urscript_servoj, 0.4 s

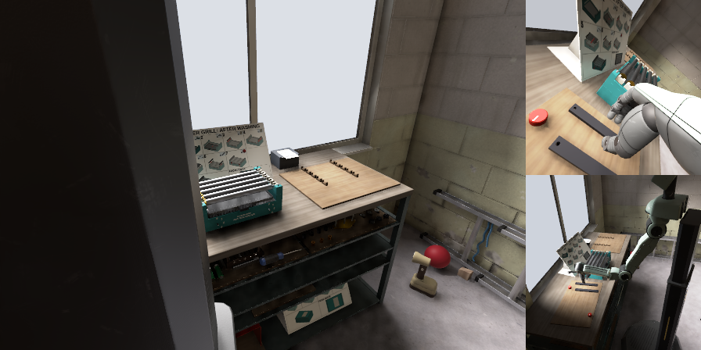R joints -22 21 79 -38 -97 83, 635 89 82, 1 -1 -100, 39 -92 1, 38, tips 19 28 149, 30 84 150, 9 85 150, -14 49 79. Torso joints 697. Base. Camera -275 -129 633, 88 -16 -44, -18 -98 -1
servoj([-0.3848, 0.3678, 1.3838, -0.6650, -1.6973, 1.4477])
rq_move(171)
set_thumb([0.019, 0.028, 0.149])
set_index([0.030, 0.084, 0.150])
set_middle([0.009, 0.085, 0.150])
set_ring([-0.014, 0.049, 0.079])
set_torso([0.697])
set_base([0.000, 0.000, 0.0000])

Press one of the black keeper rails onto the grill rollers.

servoj([-0.3489, 0.3805, 1.2889, -0.6492, -1.6412, 1.5069])
rq_move(172)
set_base([0.000, 0.000, -0.0002])
